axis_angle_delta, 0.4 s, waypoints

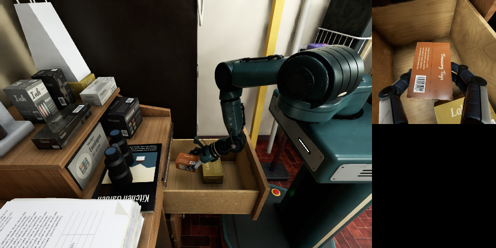R 416 -103 137, 74 -17 -65, -22 -98 0, 53, tips 0 -37 122, 10 31 123, -10 29 123. Camera 401 395 709, 4 -80 -60, -100 -2 -3

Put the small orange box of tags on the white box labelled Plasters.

position: -2.3 -0.9 15.1; rotation: 0.11 0.17 0.98 4.8; gripper: 3.8; thumb: 0.0 3.3 -0.9; index: 0.0 -2.8 -0.8; middle: 0.0 -2.7 -0.8
